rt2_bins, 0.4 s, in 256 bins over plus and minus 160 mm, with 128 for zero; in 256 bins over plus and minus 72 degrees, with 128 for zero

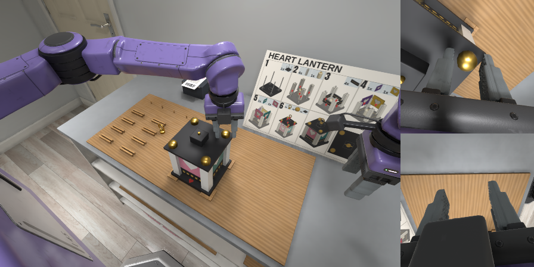R 524 -408 191, 0 0 -100, -98 -18 0, 56. L 525 -98 175, 8 -5 -100, 47 -88 8, 36. Base. Camera 173 -265 580, 55 41 -73, 55 -83 -5

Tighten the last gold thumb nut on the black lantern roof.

0 128 128 128 128 128 128 102 128 128 129 124 133 209 157 128 128 128
